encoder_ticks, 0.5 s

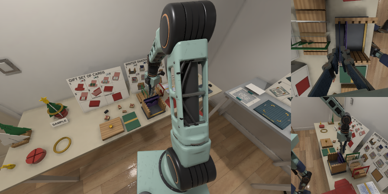R joints -10 31 -4 103 4 46 57, 516 64 170, 0 1 -100, -80 -60 0, 7. Torso joints 405. Base. Camera -3 132 737, 65 -3 -76, -5 -100 0
1929,2405,2001,3219,2088,2570,2701,7,405,0,0,2048

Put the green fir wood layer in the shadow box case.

1986,2482,2109,3094,2002,2621,2399,9,405,0,0,2048
